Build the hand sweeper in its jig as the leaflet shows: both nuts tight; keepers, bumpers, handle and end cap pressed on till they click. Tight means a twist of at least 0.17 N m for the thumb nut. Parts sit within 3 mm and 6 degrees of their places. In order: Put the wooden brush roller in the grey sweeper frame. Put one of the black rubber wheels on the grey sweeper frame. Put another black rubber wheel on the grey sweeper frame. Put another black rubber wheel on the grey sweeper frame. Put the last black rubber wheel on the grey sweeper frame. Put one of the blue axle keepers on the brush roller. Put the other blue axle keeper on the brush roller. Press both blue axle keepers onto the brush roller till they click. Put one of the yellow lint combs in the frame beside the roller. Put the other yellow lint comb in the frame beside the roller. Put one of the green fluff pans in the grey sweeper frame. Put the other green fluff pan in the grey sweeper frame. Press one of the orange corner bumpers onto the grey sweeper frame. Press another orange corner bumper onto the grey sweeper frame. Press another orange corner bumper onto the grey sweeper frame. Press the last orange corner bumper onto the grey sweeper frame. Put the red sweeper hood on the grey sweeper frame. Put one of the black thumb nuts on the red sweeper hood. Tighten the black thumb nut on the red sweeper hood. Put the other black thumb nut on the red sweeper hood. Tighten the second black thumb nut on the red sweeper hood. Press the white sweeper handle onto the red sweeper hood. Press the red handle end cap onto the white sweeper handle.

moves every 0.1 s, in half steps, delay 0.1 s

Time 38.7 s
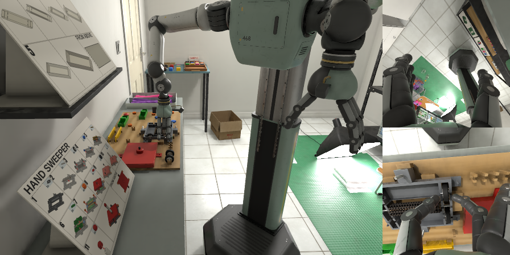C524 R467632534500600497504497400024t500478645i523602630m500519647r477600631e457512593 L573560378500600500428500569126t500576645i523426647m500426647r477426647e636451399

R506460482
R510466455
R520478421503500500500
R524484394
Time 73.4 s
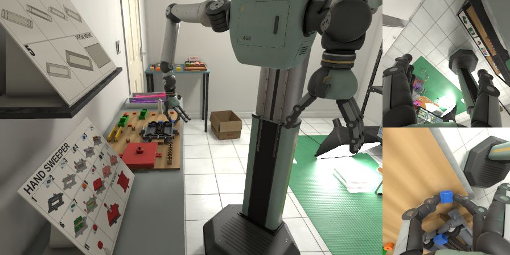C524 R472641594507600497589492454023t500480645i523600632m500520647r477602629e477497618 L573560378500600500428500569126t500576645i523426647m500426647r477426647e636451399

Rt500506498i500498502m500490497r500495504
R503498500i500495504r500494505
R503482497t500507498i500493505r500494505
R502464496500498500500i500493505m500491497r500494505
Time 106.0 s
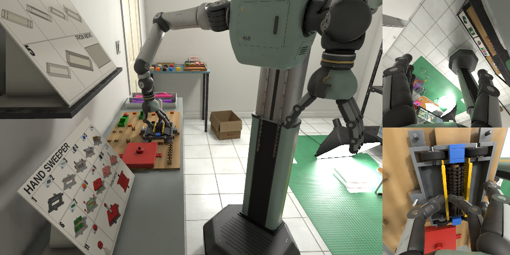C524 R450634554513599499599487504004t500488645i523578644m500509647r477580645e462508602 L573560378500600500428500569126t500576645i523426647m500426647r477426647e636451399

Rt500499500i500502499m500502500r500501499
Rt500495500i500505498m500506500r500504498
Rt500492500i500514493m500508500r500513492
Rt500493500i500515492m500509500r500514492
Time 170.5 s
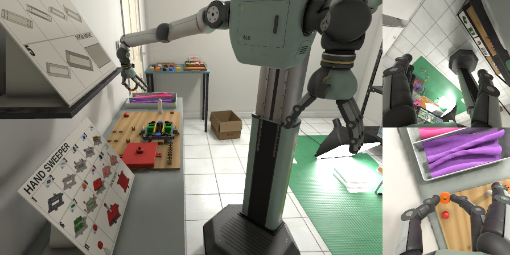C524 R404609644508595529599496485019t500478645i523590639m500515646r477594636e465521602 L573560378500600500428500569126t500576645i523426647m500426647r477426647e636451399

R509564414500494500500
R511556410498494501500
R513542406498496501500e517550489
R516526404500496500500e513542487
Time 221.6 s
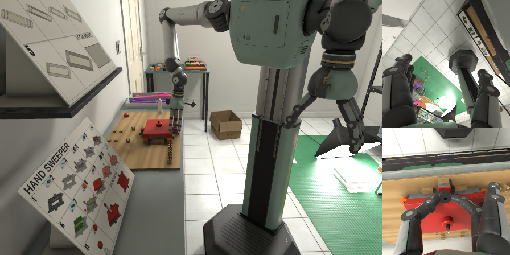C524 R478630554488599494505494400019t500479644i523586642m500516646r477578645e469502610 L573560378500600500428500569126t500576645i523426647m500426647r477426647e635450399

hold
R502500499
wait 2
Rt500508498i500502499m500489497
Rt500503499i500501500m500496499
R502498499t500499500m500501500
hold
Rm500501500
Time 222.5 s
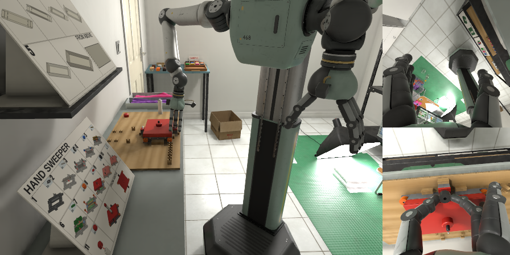C524 R478631554488599494505494400021t500477645i523586642m500516646r477578645e469503610 L573560378500600500428500569126t500576645i523426647m500426647r477426647e635450399

Rt500499500m500501500
R501498502t500498500i500502499m500504500r500502499
Rt500497500
hold
Ri500504497m500503500r500506497
Rt500501500i500508495m500503500r500514492
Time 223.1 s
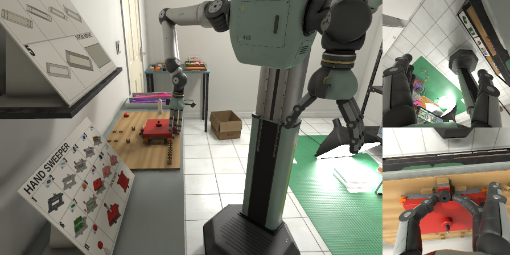C524 R478630554488599494505494400028t500475645i523587641m500520646r477579645e469503610 L573560378500600500428500569126t500576645i523426647m500426647r477426647e635450399

Rt500501500i500511492r500514492
R503496500500500497500i500511491r500513491
R503490500504500492500i500508493r500510493
R500484500507492489500i500504497r500507494
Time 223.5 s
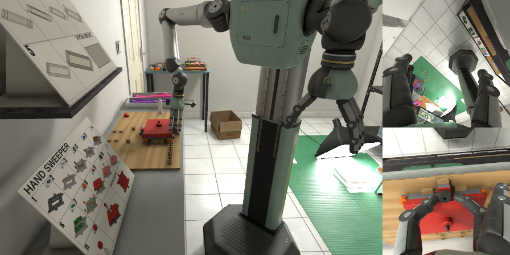C524 R478630554489599494505494400031t500475645i523597635m500523646r477594637e469503610 L573560378500600500428500569126t500576645i523426647m500426647r477426647e636450399

R500480503510456487500r500506495
R501478504511426488500i500504496
R501486502506444492500i500503497r500503498
hold
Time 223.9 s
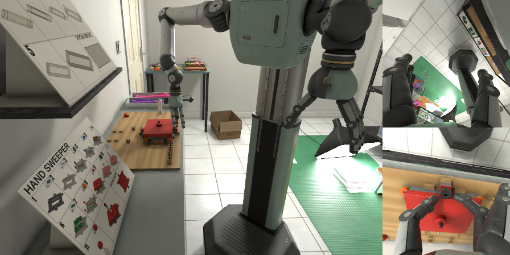C524 R478626555498600499534499406031t500475645i523600632m500523646r477601630e469502610 L573560378500600500428500569126t500576645i523426647m500426647r477426647e635450399

Ri500502498
Ri500501499
R503498500500492500500t500501500m500499500
R503498500500456500500t500505500m500496500
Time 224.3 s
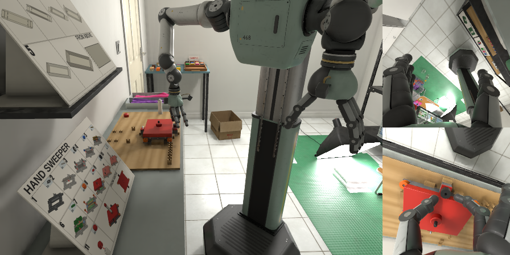C524 R478626554500600500542500409031t500475645i523602629m500523646r477601630e468502610 L573560378500600500428500569126t500576645i523426647m500426647r477426647e636450399

R501500502501420502500
R501500502501402502500m500496500
R501500502500400500500t500504500m500496500
R501500502500398500500t500504500m500496500
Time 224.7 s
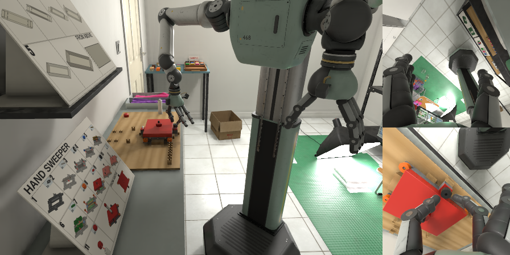C524 R478626554500600500581500441023t500479645i523602629m500519646r477601631e468502609 L573560378500600500428500569126t500576645i523426647m500426647r477426647e636450399

R501500502500398500500t500501500m500500501
R503498500500396500500t500508497i500498502m500488496r500500499
R503498500500398500500t500501500i500501500m500499500r500502498
R501498502500398500500t500504499i500500501m500493498r500502498
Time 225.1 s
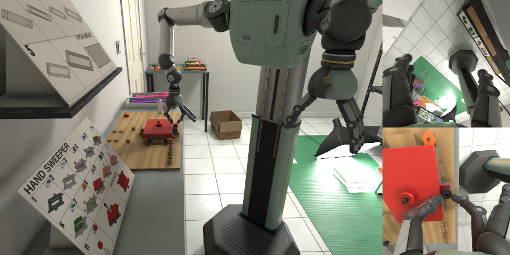C524 R478626555500600500599500513016t500482644i523602629m500516646r477601631e468502609 L573560378500600500428500569126t500576645i523426647m500426647r477426647e636450399

R501500502500398500500t500511496i500496504m500484493r500500499
R501500502498396501500t500499501i500499500m500501501r500503497
R501498502498398501500i500501499m500506503r500504496
R501498502500398500500r500504496
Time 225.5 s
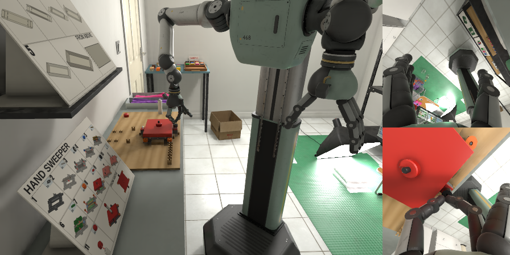C524 R478626554500600500562500579000t500489642i523600632m500504642r477598634e468502609 L573560378500600500428500569126t500576645i523426647m500426647r477426647e636450399

R503500500500398500500
R503500500500396500500r500504496
R501498502500398500500m500501500r500506494
R501498502500396500500
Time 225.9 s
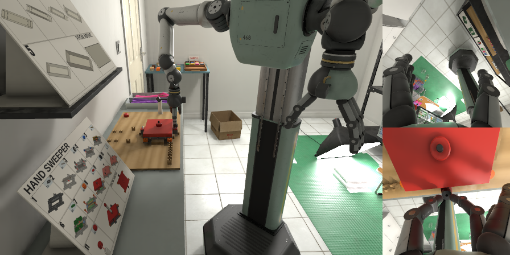C524 R478626554500600500490500600013t500484645i523603629m500514647r477598634e468502609 L573560378500600500428500569126t500576645i523426647m500426647r477426647e636450399

R501498502500404500500
R503502500500442500500r500504496
R503506500500478500500
R501510502
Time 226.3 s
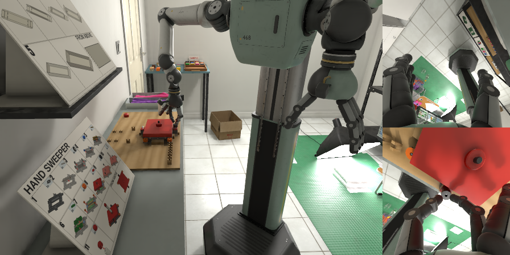C524 R478626554500600500433500574013t500484645i523603629m500515647r477599632e468502609 L573560378500600500428500569126t500576645i523426647m500426647r477426647e636450399

R501512502500508500500
R501508502500548500500
R503504500500588500500r500504496
R503504500500608500500
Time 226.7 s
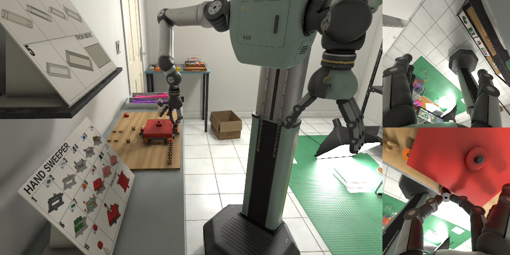C524 R478628555500600500443500582013t500484645i523603629m500514646r477598633e467503608 L573560378500600500428500569126t500576645i523426647m500426647r477426647e635450399

R503504500498612501500
R502504499498614501500
R502502499500614500500r500504496
R502502499500614500500m500500501
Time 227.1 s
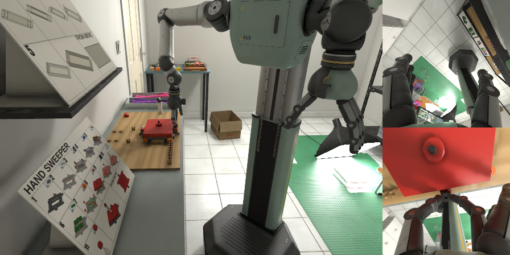C524 R478628555500600500520500598014t500484645i523603629m500515646r477598633e467503608 L573560378500600500428500569126t500576645i523426647m500426647r477426647e635450399

R503504497500614500500
R503504497498612501500
R502504496498614501500r500506494
R500502497498614501500t500500501
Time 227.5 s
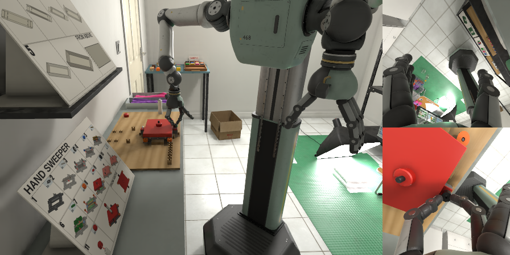C524 R478628555500600501586500552014t500484645i523603629m500515646r477598633e467504608 L573560378500600500428500569126t500576645i523426647m500426647r477426647e635450399

R500502497498612501500
R500504497498614501500r500504496
R500504497498614501500m500500501
R499504498498614501500
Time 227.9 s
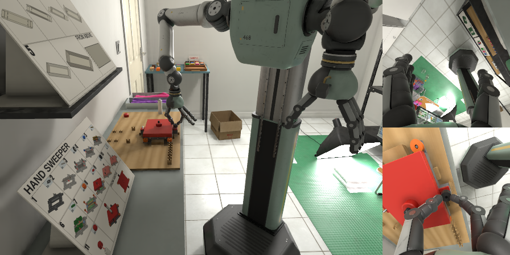C524 R478628555500600500596500471014t500483645i523603629m500515646r477599632e467503608 L573560378500600500428500569126t500576645i523426647m500426647r477426647e635450399

R499504498500616500500
R500502500500614500500m500499501
R499502498500612500500r500504496
R499502498498614501500t500501499
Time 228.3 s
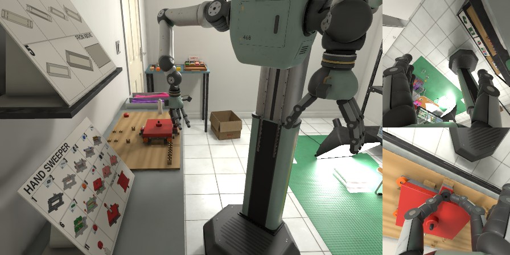C524 R478628555500600501543501410015t500483646i523603629m500515647r477598633e467504608 L573560378500600500428500569126t500576645i523426647m500426647r477426647e635450399

R500502500498614501500m500499500
R500502500500612500500
R500502500500606500500r500504496
R501502502500568500500t500502499
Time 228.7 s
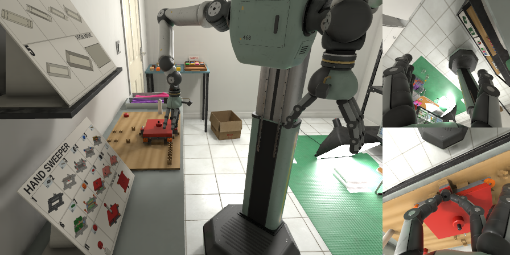C524 R478628554500600500462500407015t500483645i523603629m500515647r477598633e467504608 L573560378500600500428500569126t500576645i523426647m500426647r477426647e635450399

R501502502500526500500
Rm500499499
Rr500504496
hold
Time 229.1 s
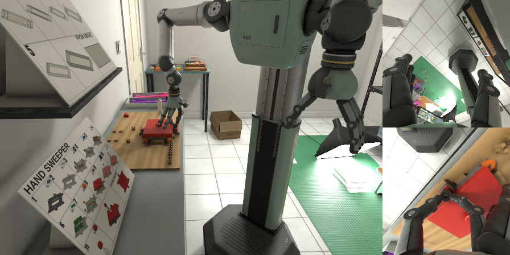C524 R478628555500600501436501423015t500483645i523603629m500515647r477598633e467504608 L573560378500600500428500569126t500576645i523426647m500426647r477426647e635450399

R500494500t500502500r500506494
R500486500498492501500
R500488500498454501500
R503494500500412500500t500499500r500504496
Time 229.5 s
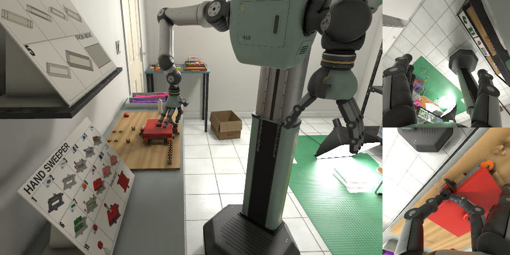C524 R478627554500600500441500419012t500485645i523603629m500514646r477599632e467503608 L573560378500600500428500569126t500576645i523426647m500426647r477426647e636450399

R503498500500394500500t500499500m500501500
R501500502500390500500
R501500502500390500500
R503498500500390500500
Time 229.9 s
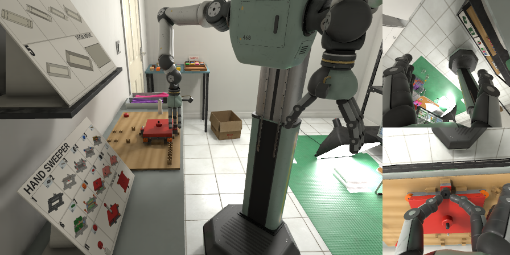C524 R478627555500600500517500401014t500484645i523603629m500515646r477598633e467502608 L573560378500600500428500569126t500576645i523426647m500426647r477426647e636450399

R503498500500390500500r500504496
R501498502500390500500
R501498502500390500500
R501498502500386500500
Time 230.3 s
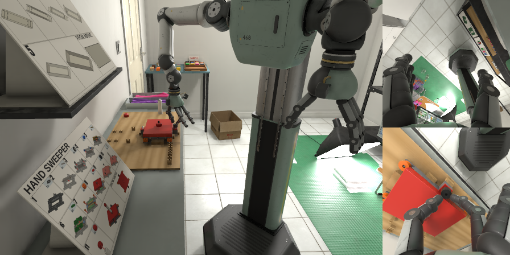C524 R478627554500600500584500445014t500484645i523603629m500515647r477598633e467502608 L573560378500600500428500569126t500576645i523426647m500426647r477426647e636450399

R501500502500388500500r500504496
R503500500498390501500
R503498500498390501500
R503498503500390500500
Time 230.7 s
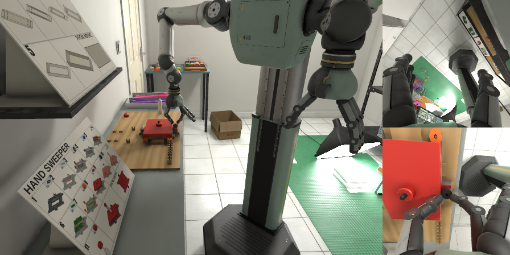C524 R478627554500600500597500525014t500484645i523603629m500515647r477598633e467502608 L573560378500600500428500569126t500576645i523426647m500426647r477426647e636450399

R501500502500388500500r500506494
R502500499500390500500
R503498500500388500500r500504496
R501498502500388500500r500504496
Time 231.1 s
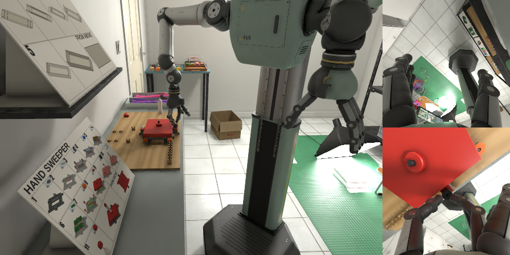C524 R478627554500600500546500589014t500484645i523603629m500515647r477599632e467502608 L573560378500600500428500569126t500576645i523426647m500426647r477426647e636450399

R501500502498388501500
R503500500498390501500r500504496
R503498500500390500500
R501500502500396500500
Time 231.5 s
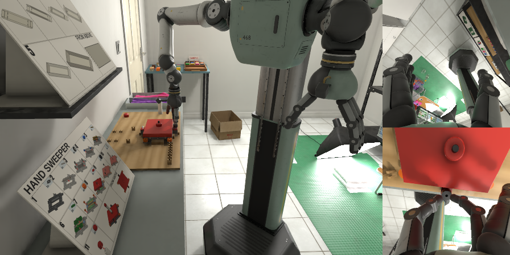C524 R478627554500600500466500594014t500484645i523603629m500515647r477598633e467502608 L573560378500600500428500569126t500576645i523426647m500426647r477426647e636450399

R501508502500434500500
R501514502500484500500r500504496
R503510500500542500500
R503504500500588500500
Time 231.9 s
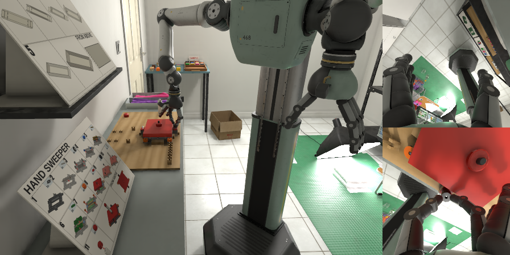C524 R478628554500600500436500577014t500484645i523603629m500515646r477598633e467503608 L573560378500600500428500569126t500576645i523426647m500426647r477426647e636450399

R503504500500608500500m500500501
R503502500500612500500t500502499m500497499
R503502500500614500500t500505499i500496504m500492498r500502498
R503502500498612501500i500494505r500501499
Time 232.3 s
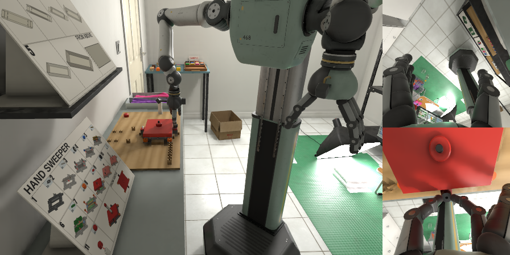C524 R478628555500600500509500600014t500484644i523603629m500515646r477598633e467503608 L573560378500600500428500569126t500576645i523426647m500426647r477426647e635450399

R504502499498614501500t500505499i500494505m500492498r500499500
R503502497500614500500t500505498i500495504m500491497r500499501
R503504497499614498500t500505498i500494505m500490496r500499501
R500504497498616501500t500503499i500493505m500491497r500498501
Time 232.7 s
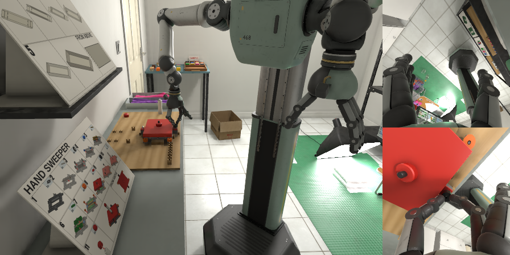C524 R478628555500600501580500560008t500488643i523596635m500514646r477594637e467503608 L573560378500600500428500569126t500576645i523426647m500426647r477426647e635450399

R500502497498612501500t500501500i500493505m500494498r500497502
R500502497500614500500t500500501i500498502m500495499r500498501
R497502497500614500500t500499500i500499501m500496499r500497502
R497504497498614501500i500502499m500497500r500499501
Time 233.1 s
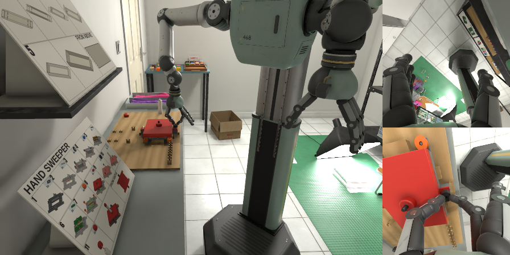C524 R479628555500600501598500481008t500488643i523591639m500514646r477591638e467503608 L573560378500600500428500569126t500576645i523426647m500426647r477426647e635450399

R497504497498614501500t500498501i500504497m500498500
R496504498498616501500t500498501i500506495m500499500r500502498
R496504498500614500500t500498501i500506495r500506495
R496504498500612500500i500506496r500507495
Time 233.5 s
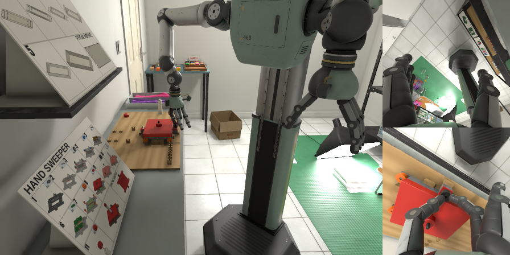C524 R479628555500600500551500414008t500488643i523593637m500513646r477591639e467503608 L573560378500600500428500569126t500576645i523426647m500426647r477426647e635450399

R497504500500612500500t500498501i500506495m500501501r500508494
R500504503500614500500i500506495r500507494
R503504503500616500500i500502498m500500501
R504504502500606500500i500499500
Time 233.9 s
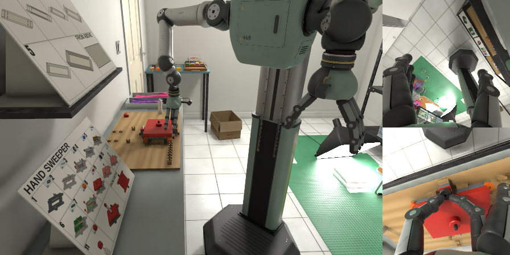C524 R478628554500600500471501404009t500487644i523598633m500514646r477596635e467503608 L573560378500600500428500569126t500576645i523426647m500426647r477426647e635450399

R506504501498566501500t500498501i500499501r500504497
R504504499498524501500m500501500
Ri500501499
Ri500501499r500503497
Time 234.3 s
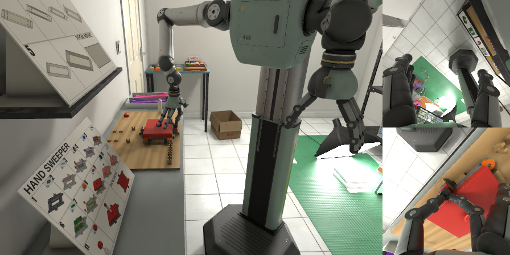C524 R478628555500600500436500423009t500487644i523598633m500513646r477598633e467503608 L573560378500600500428500569126t500576645i523426647m500426647r477426647e635450399

R504502499r500502498
R504494499
R503488500500494500500i500501499
R501488502500454500500t500497501i500504496r500505495
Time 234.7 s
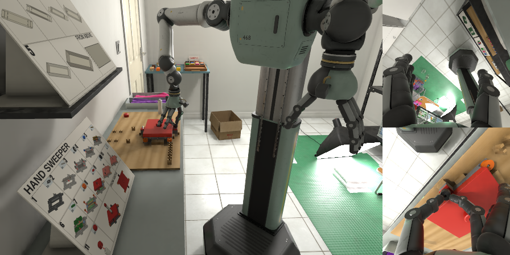C524 R478628554500600500436500423011t500486644i523598633m500514646r477598634e467503608 L573560378500600500428500569126t500576645i523426647m500426647r477426647e635450399

R501494502500412500500
R503498500500392500500
R502498499500388500500i500502499
R501498502500390500500
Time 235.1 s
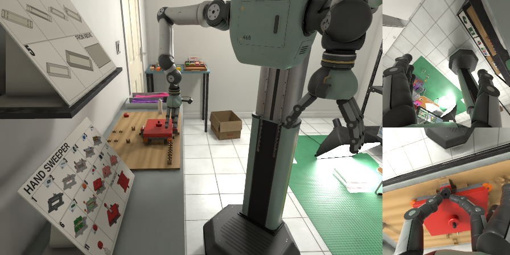C524 R478627554500600500495500400013t500484645i523602629m500514646r477598633e467502608 L573560378500600500428500569126t500576645i523426647m500426647r477426647e636450399

R501500502500388500500
R501500502500390500500
R503498500500388500500
R503498500500388500500
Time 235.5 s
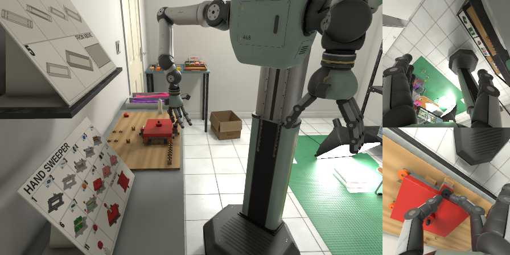C524 R478627555500600500571500429013t500484645i523603629m500514646r477598633e467502608 L573560378500600500428500569126t500576645i523426647m500426647r477426647e636450399

R501498502500390500500
R503500503500390500500
R503500503500386500500
R503498500500388500500
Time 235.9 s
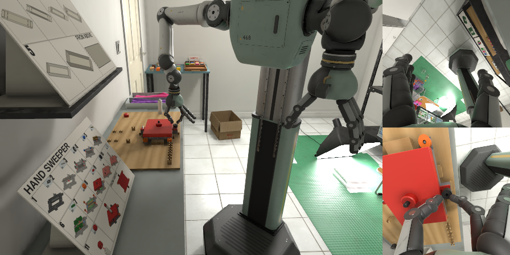C524 R478627555500600500600500505013t500484645i523603629m500514646r477598633e467502608 L573560378500600500428500569126t500576645i523426647m500426647r477426647e636450399

R502498499498390501500
R502498499498388501500
R501498502500388500500
R501500502500388500500
